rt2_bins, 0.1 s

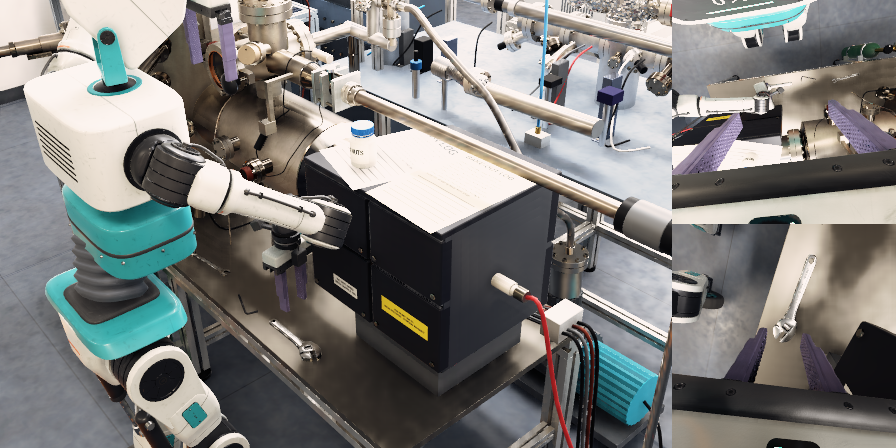R 373 -58 163, -1 -1 -100, 98 20 -1, 50. L 302 43 756, 0 0 -100, 0 100 0, 128. Camera -435 -1348 1338, 50 68 -54, 78 -62 -5

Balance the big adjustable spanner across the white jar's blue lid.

0 130 133 116 129 128 120 155 128 128 128 128 128 128 0
